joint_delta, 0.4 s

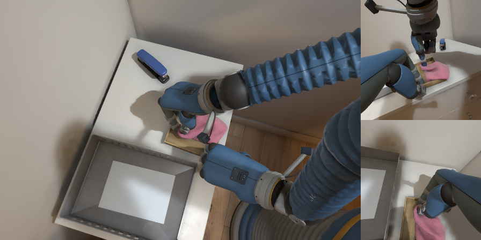R joints 103 -20 44 63 -75 -28 67, 674 309 34, -21 14 -97, 92 37 -14, 0, tips 21 61 198, 31 83 200, 11 72 101, -19 69 90. L joints 119 -11 12 136 40 68 27, 538 252 31, 32 -4 -95, -72 -66 -21, 0, tips 27 -62 197, 30 -88 200, 11 -72 102, -19 -69 90. Torso joints 305. Camera 469 417 817, 27 -15 -95, -49 -87 0

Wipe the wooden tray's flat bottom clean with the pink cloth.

R479530523495473490481500t508525492i504477491m500500499r500500499 L499500500500499501500500t501493498i501508498m500500500r500500500
